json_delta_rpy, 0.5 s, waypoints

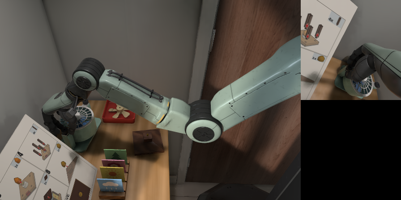R 777 -82 864, 1 1 -100, 98 -22 1, 27, tips 19 33 149, 31 79 150, 8 79 150, -13 49 80. Base. Camera 466 412 1426, 3 -76 -65, -100 -4 0

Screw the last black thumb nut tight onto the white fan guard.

{"arm": {"position": {"x": 1.4, "y": -1.5, "z": 0.0}, "rotation": {"roll": -0.4, "pitch": -0.9, "yaw": 39.7}, "thumb": {"thumb_x": 0.1, "thumb_y": -0.2, "thumb_z": 0.0}, "index": {"index_x": 0.0, "index_y": -0.1, "index_z": 0.0}, "middle": {"middle_x": 0.0, "middle_y": 0.1, "middle_z": 0.0}, "ring": {"ring_x": 0.0, "ring_y": 0.0, "ring_z": 0.1}}}
